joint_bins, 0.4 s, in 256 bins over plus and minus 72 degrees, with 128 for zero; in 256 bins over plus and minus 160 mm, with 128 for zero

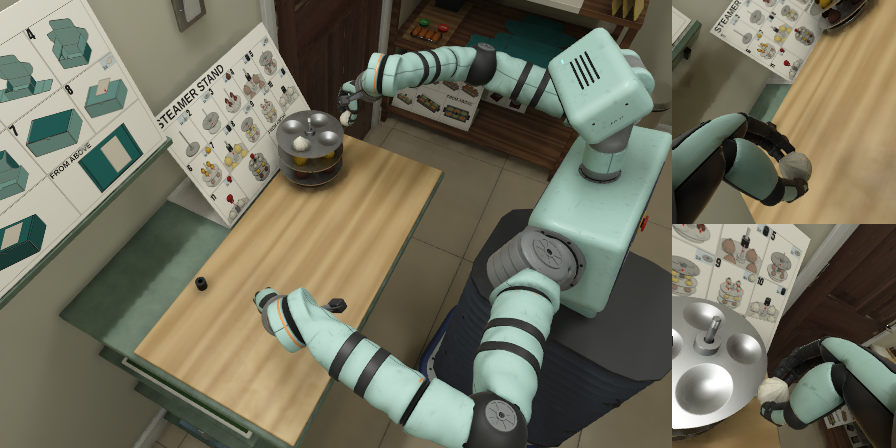R joints 105 21 -56 74 102 -139 153, 607 29 1020, 7 11 -99, 82 -57 -1, 27, tips 12 20 104, 20 59 105, 5 60 105. L joints 121 128 -108 106 127 -64 0, 428 514 976, 0 1 -100, -97 25 0, 27, tips 13 -20 104, 20 -59 105, 5 -59 105. Torso joints 166. Base. Camera 126 767 1795, 33 -49 -81, -81 -58 1

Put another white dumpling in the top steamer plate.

139 107 130 95 115 139 116 37 128 128 128 128 128 128 128 128 128 130 111 140 135 119 123 162 39 128 128 128 128 128 128 128 128 128 128 128 128 128
